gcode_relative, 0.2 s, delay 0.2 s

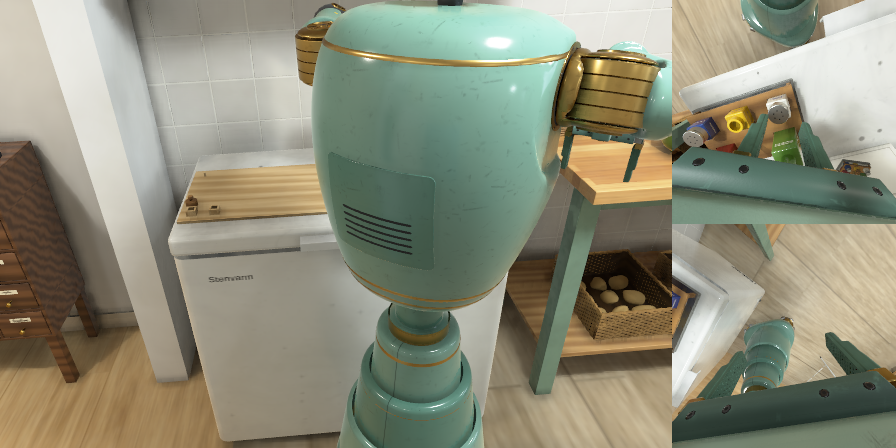R 354 -211 199, 0 0 -100, 0 -100 0, 110. L 375 163 111, 1 0 -100, -16 99 0, 44. Base. Camera -722 -341 673, 68 51 -52, 58 -81 -4

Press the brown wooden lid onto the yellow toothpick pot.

T2 G91 G1 X-2.3 Y48.5 Z1.2 A0.3 B0.4 C5.3 S44.1
